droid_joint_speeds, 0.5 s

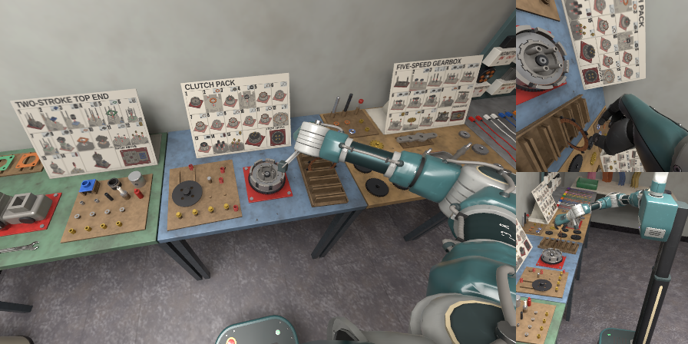R joints 55 55 -72 104 21 -73 28, 588 -295 982, 11 -60 -79, 96 26 -7, 8, tips 15 30 125, 15 63 126, 6 44 74, -10 40 66, -22 39 60. Torso joints 811. Base. Head -11 53. Camera 126 -19 1524, 59 -11 -80, -19 -98 0

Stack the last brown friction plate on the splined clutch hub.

[-0.05, 0.00, 0.15, -0.22, 0.20, 0.03, 0.51, 0.92, 0.000, 0.000, 0.000, 0.000, 0.000, 0.000, 0.000, 0.000, 0.000, 0.000, 0.000, 0.000, 0.000, 0.000, 0.000, -0.002, 0.000, 0.000, 0.000, 0.00, 0.00]
